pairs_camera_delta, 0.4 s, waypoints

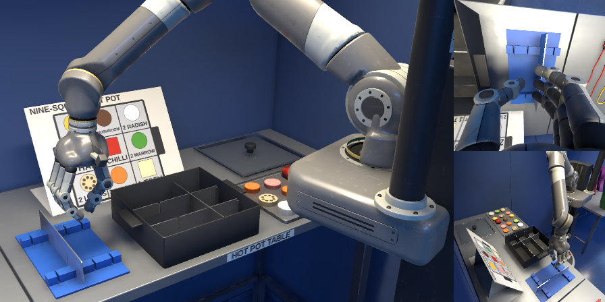R -327 120 1202, -11 94 32, -80 11 -59, 14, tips 0 -20 176, 30 17 178, 0 18 178, -30 18 179. Base. Camera 725, 3 -92 -38

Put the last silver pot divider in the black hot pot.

position x=-37 y=+30 z=-16 rotation rx=+0.1 ry=-0.1 rz=+0.3 grip=+1 thumb thumb_x=+0 thumb_y=+1 thumb_z=+0 index index_x=+0 index_y=+0 index_z=+0 middle middle_x=+0 middle_y=+0 middle_z=+0 ring ring_x=+0 ring_y=+1 ring_z=+0
